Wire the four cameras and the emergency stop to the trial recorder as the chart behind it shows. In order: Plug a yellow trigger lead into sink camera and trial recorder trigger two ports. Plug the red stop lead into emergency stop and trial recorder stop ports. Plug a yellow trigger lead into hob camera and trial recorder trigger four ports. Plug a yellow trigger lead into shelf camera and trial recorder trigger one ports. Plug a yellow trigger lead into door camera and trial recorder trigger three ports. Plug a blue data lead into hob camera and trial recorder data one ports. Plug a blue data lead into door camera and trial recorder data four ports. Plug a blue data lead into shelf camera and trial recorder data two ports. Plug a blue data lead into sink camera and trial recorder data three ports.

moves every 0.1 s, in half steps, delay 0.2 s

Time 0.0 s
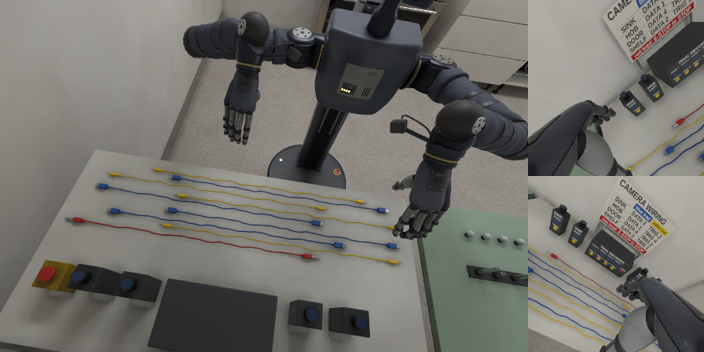C561 R497633365500600500479500402096t515488623i521606624m504606625r487607622l472604602e455626440 L587631306500600500520500598096t515512623i521394624m504394625r487393622l472396602e665614346

hold
Lm500502500
Li498500500m500519499r500511501l500502501
Li496500500m500544485r500542494l502524507
Li495500500m501556462r502564467l506554496
Lm502542456r503552448l507562468
Li498500500m502519468r502524453l504539454
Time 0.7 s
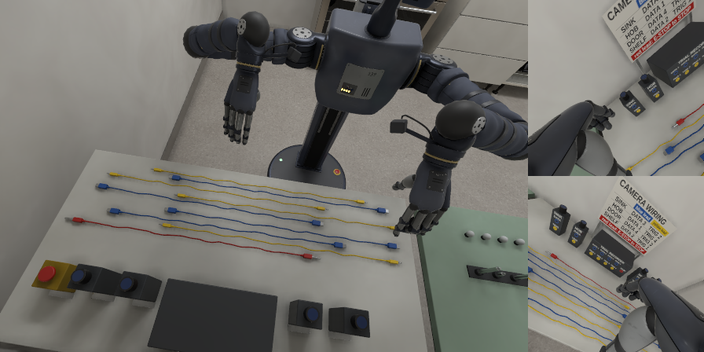C561 R497633365500600500479500402096t515488623i521606624m504606625r487607622l472604602e455626440 L587631306500600500520500598081t515512623i517394624m504438610r488436614l474422609e665614346

Ll502512462
Lm501501493r500500493
Lm500500495r500500498
Rm500498500 Lr500500498l500500498
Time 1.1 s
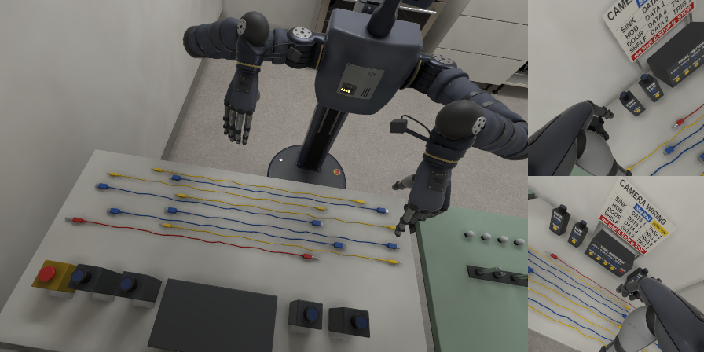C561 R497633365500600500479500402096t515488623i521606624m504606625r487607622l472604602e455626440 L587631306500600500520500598072t515512623i516395624m506457579r490460568l478461563e665614346

Ri498500500m500481499r500489501l500498501
Ri496500500m500456485r500458494l502476507
Ri495500500m502444462r502436467l506446496
Rm502458456r503448447l507438468
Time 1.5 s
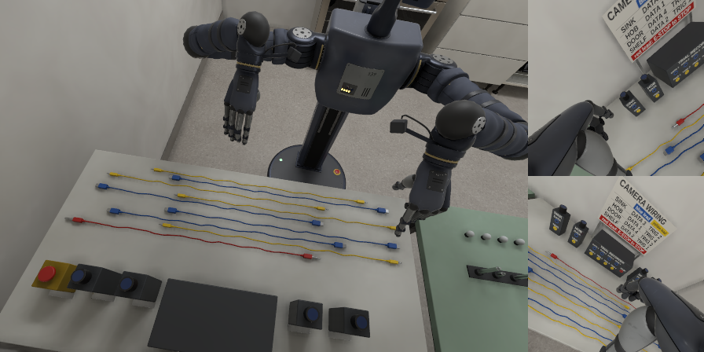C561 R497633365500600500479500402092t515488623i519606624m504585623r487591622l472598605e455626440 L587631306500600500520500598072t515512623i516395624m506456574r490460566l478461560e665614346

Ri498500500m502481468r502475456l504461454
Rl502488462
Rm500499493
Rm500500495r500501495l501500494
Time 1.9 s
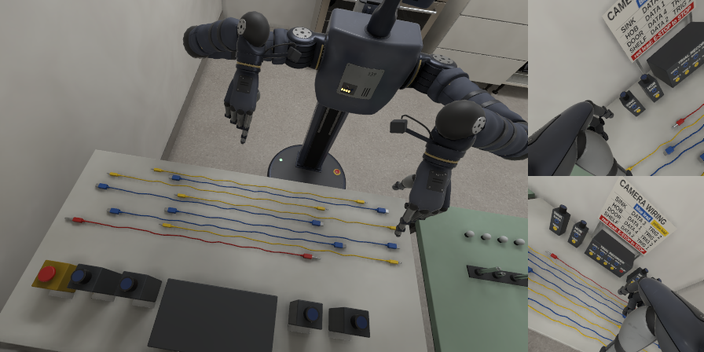C561 R497633365500600500479500402071t515488623i516604624m506544580r490539572l478538570e455626440 L587631306500600500520500598072t515512623i516395624m506456574r490460566l478461560e665614346

R500496500r500500498l500500498 L500496500
R500486500r500500498e500486500 L500486500e500486500
R500472500r500500498e500470500 L500472500e500472500
R501460502r500500498e500460500 L501460502e500460500
